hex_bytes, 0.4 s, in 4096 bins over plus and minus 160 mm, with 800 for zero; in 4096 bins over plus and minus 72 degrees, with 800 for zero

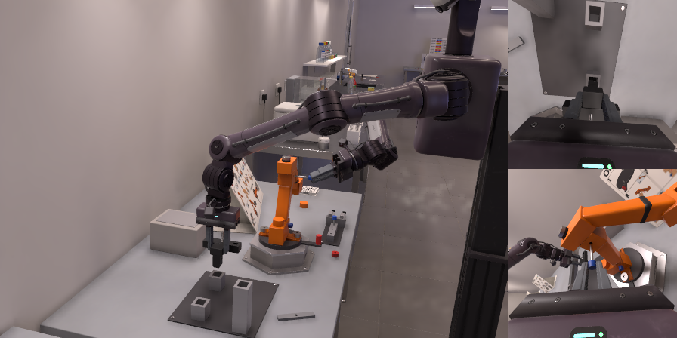R 209 452 1424, -91 37 -19, 18 77 62, 15. L -77 594 1198, 1 100 5, -96 0 28, 35. Base. Camera 1525, 1 29 96, 100 -4 0

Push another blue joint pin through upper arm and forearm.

84A800869800800800FFF800800800800800800FFF800800800
